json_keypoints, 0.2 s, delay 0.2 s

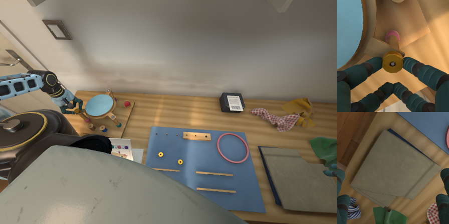R 378 -438 283, 0 0 -100, 50 87 0, 112, tips 19 -66 131, 19 66 131, -19 66 131, -19 -66 131. L 211 666 141, 1 9 -100, -98 21 1, 20, tips 19 17 130, 19 -19 131, -19 -5 130, -19 6 130. Base. Head 29 57. Camera 113 35 711, 47 26 -84, 48 -88 0
{"right": {"points": [377.5, -438.8, 402.7, 345.2, -495.6, 282.5, 410.6, -381.3, 283.0], "thumb": [18.6, -65.9, 131.1], "index": [18.6, 65.7, 131.2], "middle": [-18.6, 65.7, 131.2], "ring": [-18.6, -65.7, 131.2]}, "left": {"points": [209.6, 655.1, 261.0, 191.4, 669.7, 141.6, 230.3, 661.5, 141.3], "thumb": [18.7, 17.4, 130.5], "index": [18.6, -18.5, 130.7], "middle": [-18.6, -5.2, 130.2], "ring": [-18.6, 6.0, 130.1]}, "base": [0.0, 0.0, 0.000], "head": [0.500, 1.000]}

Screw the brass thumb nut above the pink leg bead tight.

{"right": {"points": [377.3, -439.1, 402.7, 345.0, -496.0, 282.4, 410.5, -381.7, 282.9]}, "left": {"points": [213.3, 651.4, 260.4, 212.3, 667.9, 140.9, 228.9, 649.5, 140.8], "thumb": [18.6, 8.6, 127.4], "index": [18.6, -4.0, 125.2], "middle": [-18.6, 7.6, 124.0], "ring": [-18.6, -6.9, 123.9]}, "head": [0.499, 0.998]}
